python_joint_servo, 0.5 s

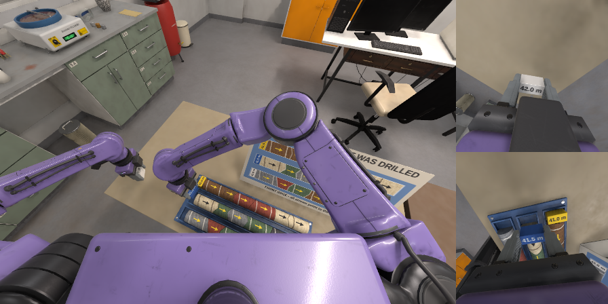R joints 105 -20 63 87 -46 -76 -126, 301 151 99, -5 -10 -99, 90 -43 0, 46. L joints 135 88 24 122 -76 -85 -22, 380 381 87, 0 0 -100, -99 -15 0, 46. Torso joints 846. Base. Head 0 59. Camera 118 2 696, 52 0 -86, 0 -100 0
right.servo_j([1.838, -0.345, 1.098, 1.527, -0.805, -1.335, -2.200])
right.gripper.move(0.046)
left.servo_j([2.355, 1.532, 0.415, 2.130, -1.325, -1.481, -0.378])
left.gripper.move(0.046)
torso.move(0.846)
base.move(0.000, 0.000, 0.000)
head.move(0.002, 1.029)

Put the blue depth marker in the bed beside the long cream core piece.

right.servo_j([1.760, -0.355, 1.123, 1.504, -0.882, -1.372, -2.183])
right.gripper.move(0.034)
left.servo_j([2.356, 1.532, 0.415, 2.130, -1.324, -1.483, -0.377])
left.gripper.move(0.034)
